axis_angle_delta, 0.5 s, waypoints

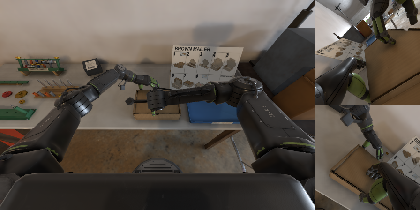R 418 23 799, -5 0 -100, 100 3 -5, 59, tips 15 10 125, 22 84 125, 4 84 125, -13 84 121, -27 87 109. L 587 51 758, 6 -33 -94, 2 94 -33, 96, tips 15 12 123, 21 -106 124, 4 -106 125, -12 -107 121, -28 -104 102. Base. Head 0 55. Camera 95 1 1297, 57 0 -82, 0 -100 0

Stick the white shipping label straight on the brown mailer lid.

right position: 0.1 -2.2 4.8; rotation: -0.08 0.15 0.99 3.4; gripper: 6.0; thumb: 0.0 0.0 0.0; index: 0.0 0.0 0.0; middle: 0.0 0.0 0.0; ring: 0.0 0.0 0.0
left position: 1.7 3.2 3.9; rotation: 0.79 -0.47 -0.40 6.4; gripper: 4.9; thumb: 0.0 -3.0 0.1; index: 0.0 2.6 0.1; middle: 0.0 2.6 0.0; ring: 0.0 2.6 0.0; little: 0.1 1.8 0.7
base: 0.0 0.0 0.0
head: -0.1 0.0
